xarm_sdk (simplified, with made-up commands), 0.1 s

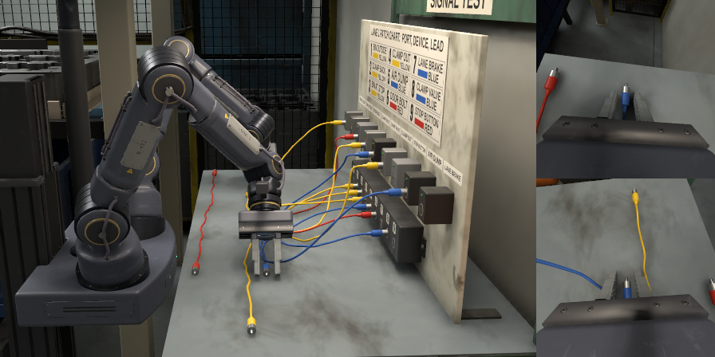R 401 -290 18, 1 -65 -76, -100 -1 0, 29. L 396 461 16, -3 64 -77, 100 5 0, 30. Base. Camera 361 -1406 532, 4 96 -28, 100 -4 0
right.set_servo_cartesian([400.7, -290.4, 17.8, 180.0, -40.4, -89.2])
right.set_gripper_position(228)
left.set_servo_cartesian([395.5, 461.2, 15.7, 179.8, -39.8, 92.8])
left.set_gripper_position(228)
base.move(0.0, 0.0, 0.0)

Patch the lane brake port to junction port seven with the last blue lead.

right.set_servo_cartesian([400.3, -274.0, 16.2, 180.0, -40.0, -89.2])
left.set_servo_cartesian([395.7, 461.4, 15.7, 179.8, -39.8, 92.7])
base.move(-0.1, -0.1, 0.0)
